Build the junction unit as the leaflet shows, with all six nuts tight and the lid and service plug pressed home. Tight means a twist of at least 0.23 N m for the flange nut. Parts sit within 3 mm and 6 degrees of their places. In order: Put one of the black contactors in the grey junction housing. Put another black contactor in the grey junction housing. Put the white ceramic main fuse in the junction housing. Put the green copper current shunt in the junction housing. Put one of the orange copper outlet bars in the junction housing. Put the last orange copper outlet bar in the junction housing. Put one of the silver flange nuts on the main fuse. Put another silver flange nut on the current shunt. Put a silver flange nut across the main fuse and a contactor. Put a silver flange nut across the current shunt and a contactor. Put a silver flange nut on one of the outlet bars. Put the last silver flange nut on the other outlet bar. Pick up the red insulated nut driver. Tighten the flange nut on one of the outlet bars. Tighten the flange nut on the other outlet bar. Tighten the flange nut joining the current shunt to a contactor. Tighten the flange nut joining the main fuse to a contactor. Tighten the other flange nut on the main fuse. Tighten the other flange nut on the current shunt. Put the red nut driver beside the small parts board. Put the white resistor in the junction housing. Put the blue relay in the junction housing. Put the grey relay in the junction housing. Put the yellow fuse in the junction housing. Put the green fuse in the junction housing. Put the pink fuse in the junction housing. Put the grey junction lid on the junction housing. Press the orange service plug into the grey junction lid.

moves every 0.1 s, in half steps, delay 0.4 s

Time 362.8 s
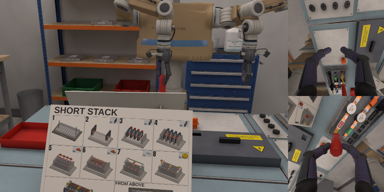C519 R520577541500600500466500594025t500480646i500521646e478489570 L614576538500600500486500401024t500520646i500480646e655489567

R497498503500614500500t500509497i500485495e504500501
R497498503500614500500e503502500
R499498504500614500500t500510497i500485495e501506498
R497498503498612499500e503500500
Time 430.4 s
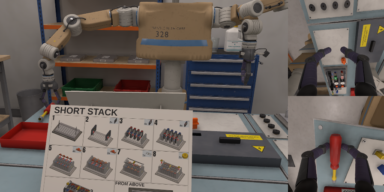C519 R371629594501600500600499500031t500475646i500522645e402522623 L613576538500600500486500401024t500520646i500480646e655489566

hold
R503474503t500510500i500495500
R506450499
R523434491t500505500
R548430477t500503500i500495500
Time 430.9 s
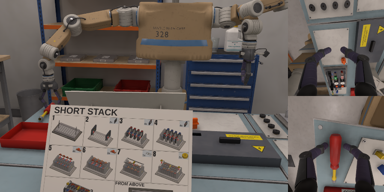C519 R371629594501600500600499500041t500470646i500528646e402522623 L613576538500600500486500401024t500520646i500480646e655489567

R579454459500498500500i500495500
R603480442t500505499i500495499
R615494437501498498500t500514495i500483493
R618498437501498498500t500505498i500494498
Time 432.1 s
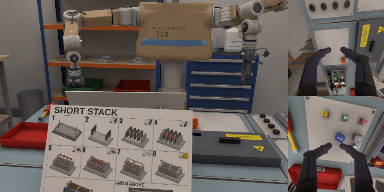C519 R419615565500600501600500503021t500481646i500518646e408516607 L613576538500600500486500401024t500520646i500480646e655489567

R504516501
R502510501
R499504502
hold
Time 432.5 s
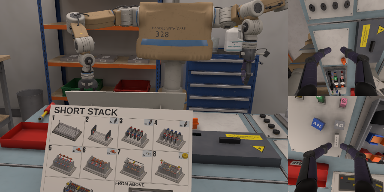C519 R432617558500600501600500503021t500480646i500518646e412519599 L613576538500600500486500401024t500520646i500480646e655489567

R500498503
hold
hold
hold
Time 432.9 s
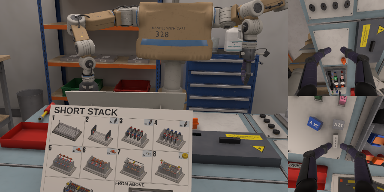C519 R432619558500600500600500503021t500480646i500518646e413520599 L613576538500600500486500401024t500520646i500480646e655489567

hold
hold
R500498503
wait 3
R499508502500498500500e507500488
R499520502
R499524502
R499522504
R500512503
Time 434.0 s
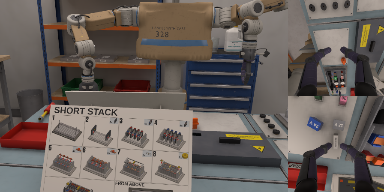C519 R432620558500600500600500503021t500480646i500518646e413520599 L613576538500600500486500401024t500520646i500480646e655489567

hold
hold
hold
Rt500504500i500495500
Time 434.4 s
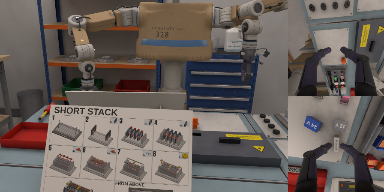C519 R431625558500600500600500504021t500480646i500518646e414522598 L613576538500600500486500401024t500520646i500480646e655489567

R500498503
Rt500504500
Rt500504500i500495500
Rt500504500i500495500
R502494501t500502500i500499500
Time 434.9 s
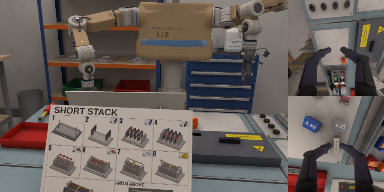C519 R431626558500600500600500504016t500483646i500516647e414522598 L613576538500600500486500401024t500520646i500480646e655489567

R502474501t500510495i500483492
R503450503500498500500t500521489i500468481
R512426507500490500500t500528484i500459472
R527412512501478498500t500528484i500460472
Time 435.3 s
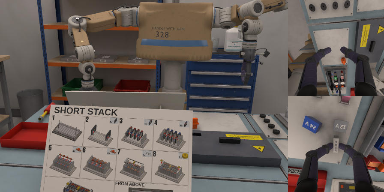C519 R431625558500600500600500504011t500486646i500513647e414522598 L613576538500600500486500401024t500520646i500480646e655489567

R547436521501460498500t500528483i500459471
R565468528503444500500
R571488530503436500500
R572494532503434497500e523494467
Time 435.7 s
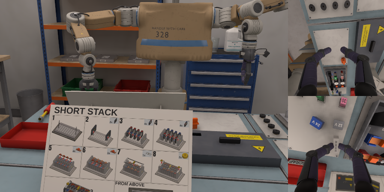C519 R434611559501600500599500512007t500488645i500511646e411515601 L613576538500600500486500401024t500520646i500480646e655489567

R574498533503434497500
R571498533501436498500
R571498533501436498500
R571496530503436497500
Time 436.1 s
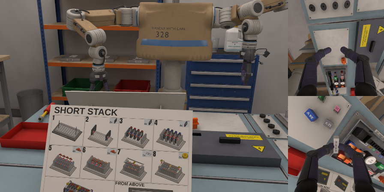C519 R448607565501600501584499555007t500488645i500512646e414513597 L613576538500600500486500401024t500520646i500480646e655489567

R572500532503436497500
R568506531501440498500
R556522526501450498500
R540538520501464498500e541526472
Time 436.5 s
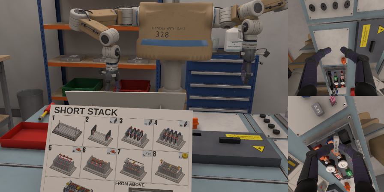C519 R464607571501600503549497587007t500488645i500512646e420513589 L613576538500600500486500401024t500520646i500480646e655489567

R521544512500480500500
R506538505
R500522503
hold
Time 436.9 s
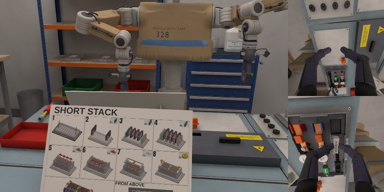C519 R475611576500600504516496599007t500488645i500512646e428516582 L614576538500600500486500401024t500520646i500480646e655489567

R497498503
hold
hold
hold
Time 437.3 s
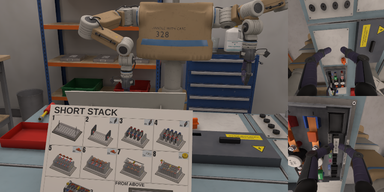C519 R477618577500600504510496599007t500488645i500512646e432521580 L613576538500600500486500401024t500520646i500480646e655489567

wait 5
R499498502
R499500502
R499504502
R499508502
R500508503
R500508503
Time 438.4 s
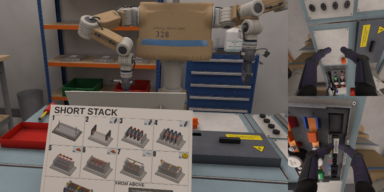C519 R477618577500600504510496599007t500488645i500512646e432521580 L613576538500600500486500401024t500520646i500480646e655489567

R499506502
R499506502
R497508503
R497508503
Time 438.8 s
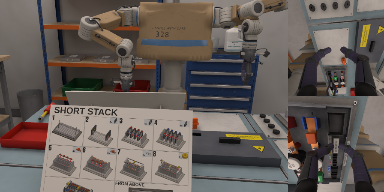C519 R477620577500600504510496599007t500488645i500512646e432523580 L613576538500600500486500401024t500520646i500480646e655489567

R497510503
R497512503
R497512503t500526485
R497512503
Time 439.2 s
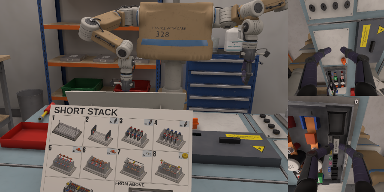C519 R477621576500600504510496599007t500488644i500512646e432524580 L614576538500600500486500401024t500520646i500480646e655489567

hold
hold
hold
R497500503
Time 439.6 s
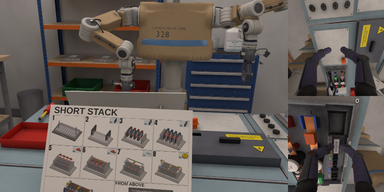C519 R477623576500600504510496599007t500489644i500512646e432525581 L614576538500600500486500401024t500520646i500480646e655489567

R497496503
R497494503
R497492503
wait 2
R499496502t500521489i500467479
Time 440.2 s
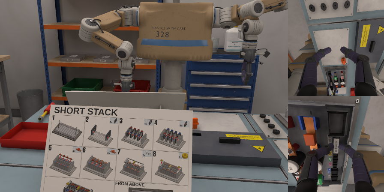C519 R477622576500600504510496599007t500488644i500512646e432524581 L614576538500600500486500401024t500520646i500480646e655489567

R499498502t500507497i500487495
Rt500499500i500501500
Rt500497500i500503500
Ri500502500
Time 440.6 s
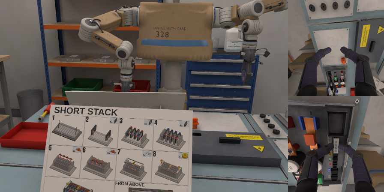C519 R477622576500600504510496599008t500488645i500512646e432524581 L614576538500600500486500401024t500520646i500480646e655489567

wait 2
Rt500501500
hold
R499500504
hold
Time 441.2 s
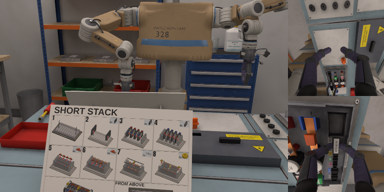C519 R477622576500600504510496599012t500485645i500514646e432524581 L613576538500600500486500401024t500520646i500480646e655489567

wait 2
R497476503t500489501i500513500
R495452503501498498500t500485501i500516500
R474436499501486498500i500513500
R449432496500470500500t500495500i500505500
R420454493498454499500
R400484492498442499500
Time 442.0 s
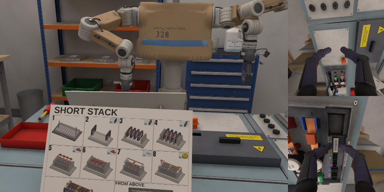C519 R476617577500600504510496599029t500477646i500522646e430521581 L613576538500600500486500401024t500520646i500480646e655489567

R387496489498436499500t500501500e437482570
R387498489498436499500e448484566
R388498490497436500500e453488565
R388498490497436500500
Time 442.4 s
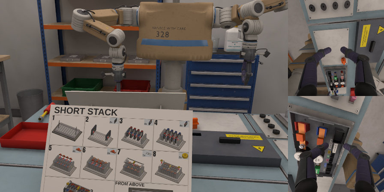C519 R460608575500600503478497597039t500472646i500528646e418513592 L614576538500600500486500401024t500520646i500480646e655489567

R390500489497434500500
R396502491497438500500
R417518493497450500500
R441536495497464500500
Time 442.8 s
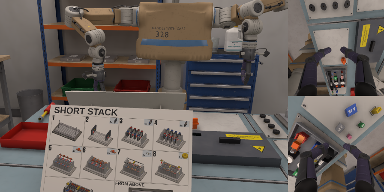C519 R436608573500600502436498577039t500472646i500528646e408510607 L613576538500600500486500401024t500520646i500480646e655489567

R473538498499482502500
R493530499499494502500
R502518501
R503508503
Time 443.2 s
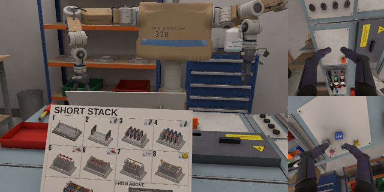C519 R417613571501600501413500549038t500473646i500528646e405512613 L613576538500600500486500401024t500520646i500480646e655489567

R503502503
R502500504
R500500503
R502498501
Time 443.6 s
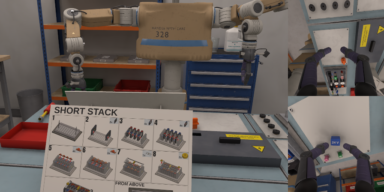C519 R416618571500600501411500546038t500473646i500528646e405514611 L613576538500600500486500401024t500520646i500480646e655489567

hold
hold
hold
hold
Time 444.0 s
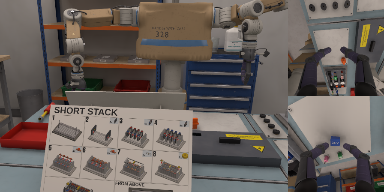C519 R416619571500600501411500547038t500473646i500528646e405514611 L613576538500600500486500401024t500520646i500480646e655489567

hold
R503496503
hold
R502496501
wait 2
R503510503
R503524503
R500526503499498502500
R500522503
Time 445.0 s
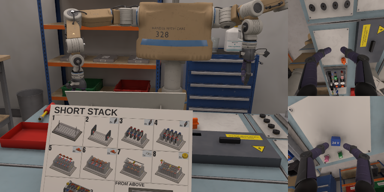C519 R416618571500600500412500547038t500473646i500528646e405514611 L613576538500600500486500401024t500520646i500480646e655489567

R502512501
R502502501
hold
hold
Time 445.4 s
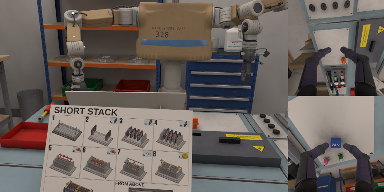C519 R416624571500600500411500546038t500473646i500528646e406517609 L613576538500600500486500401024t500520646i500480646e655489567

R503498503t500509500i500490500
Rt500507498i500489497
R502498501t500503500i500497500
R500498503t500502500i500498500
Rt500515496i500481494
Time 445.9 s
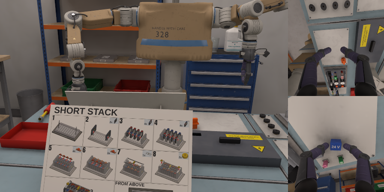C519 R417625571500600500411500546036t500474646i500526646e407517609 L613576538500600500486500401024t500520646i500480646e655489567

R500494503t500526489i500464482
R502474501t500530484i500457474
R504448501i500458475
R516422503t500530485i500457475
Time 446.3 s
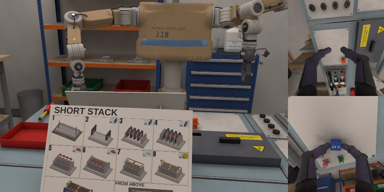C519 R417625571500600500411500546026t500479646i500521646e407517609 L613576538500600500486500401024t500520646i500480646e655489567

R536412504501496498500t500529485
R576436506501492498500i500457474
R613470505502488501500
R634488505502486501500
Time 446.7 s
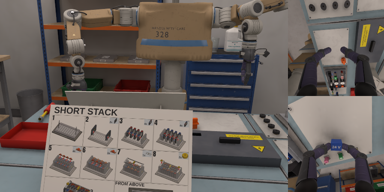C519 R418615571499600500411500546023t500481645i500521646e405513613 L613576538500600500486500401024t500520646i500480646e655489567

R635496506503484500500
R637498507503484500500
R633496509502486501500
R633496509500486500500e594504406
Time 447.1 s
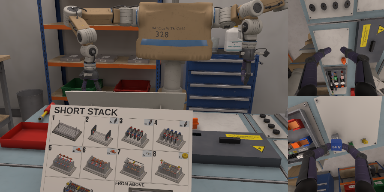C519 R439607571499600499408499538023t500481645i500520646e408510605 L613576538500600500486500401024t500520646i500480646e655489567

R636498509501484498500
R635498506501484498500
R635498506500484500500e629498433
R630498507500486500500e637490448
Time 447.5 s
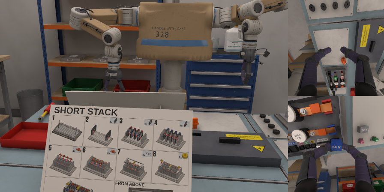C519 R468607572498600500404498527023t500481645i500520646e425512585 L613576538500600500486500401024t500520646i500480646e655489567

R623502506500486500500e630498465
R597522508500488500500e601518482
R565540507498492499500
R529546503
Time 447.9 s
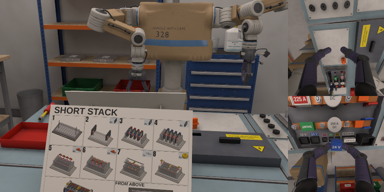C519 R497607572497600500401497516023t500481645i500520646e453512569 L614576538500600500486500401024t500520646i500480646e655489567

R507540501
R499522502
R497504503
R499498504
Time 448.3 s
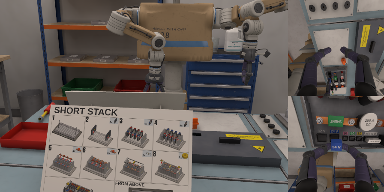C519 R513614573497600500401497510023t500481645i500520646e469517567 L614576538500600500486500401024t500520646i500480646e655489567

hold
hold
hold
R496498502
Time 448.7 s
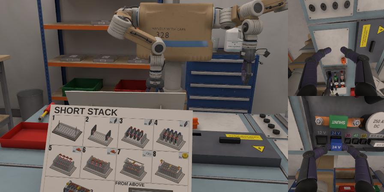C519 R513618573498600500401498510023t500481645i500520646e470520567 L614576538500600500486500401024t500520646i500480646e655489567

hold
hold
R497498503
hold
hold
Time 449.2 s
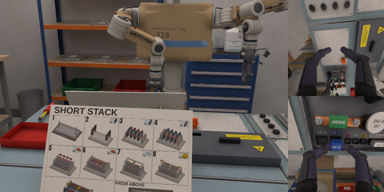C519 R512618573498600500401498510023t500481645i500520646e469520567 L614576538500600500486500401024t500520646i500480646e655489567

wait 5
R500498503
R502500501
R500504503
R497508503
R499508502
R499506502
R497506503
